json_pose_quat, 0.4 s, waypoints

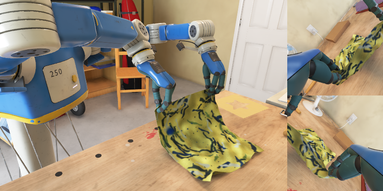R 517 -37 143, 0 -1 -100, 92 -38 0, 0, tips 15 40 125, 22 49 125, 6 47 126. L 633 156 138, 0 0 -100, -74 68 0, 0, tips 15 -42 125, 22 -52 126, 4 -49 126. Camera 694 -591 433, -36 84 -40, 92 39 1
{"right": {"position": [0.517, -0.037, 0.143], "rotation": [0.002, 0.832, 0.555, -0.002], "gripper": 0.000, "thumb": [0.015, 0.040, 0.125], "index": [0.022, 0.049, 0.125], "middle": [0.006, 0.047, 0.126]}, "left": {"position": [0.633, 0.156, 0.138], "rotation": [0.002, 0.403, -0.915, 0.001], "gripper": 0.000, "thumb": [0.015, -0.042, 0.125], "index": [0.022, -0.052, 0.126], "middle": [0.004, -0.049, 0.126]}}

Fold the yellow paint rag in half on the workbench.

{"right": {"position": [0.590, -0.078, 0.155], "rotation": [0.000, 0.841, 0.540, 0.001], "thumb": [0.019, 0.074, 0.108], "index": [0.018, 0.027, 0.115], "middle": [0.005, 0.035, 0.119]}, "left": {"position": [0.703, 0.116, 0.151], "rotation": [0.001, 0.433, -0.901, -0.003], "thumb": [0.019, -0.075, 0.107], "index": [0.018, -0.029, 0.114], "middle": [0.005, -0.037, 0.119]}}
